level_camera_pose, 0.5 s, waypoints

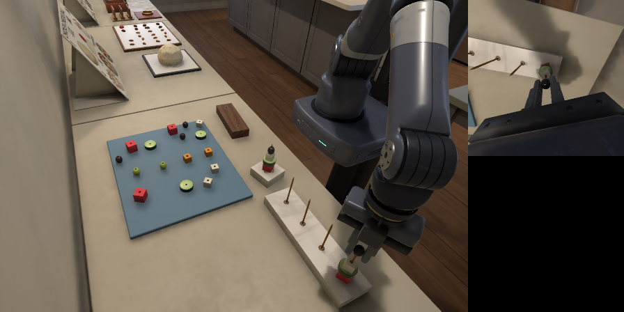R 248 463 275, 0 100 0, 81 0 -59, 18. Base. Camera 590, 3 66 75, 100 -5 0
R562616319500600500581500441018 B500500500

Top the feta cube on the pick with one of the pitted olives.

R562619319500600500581500442015
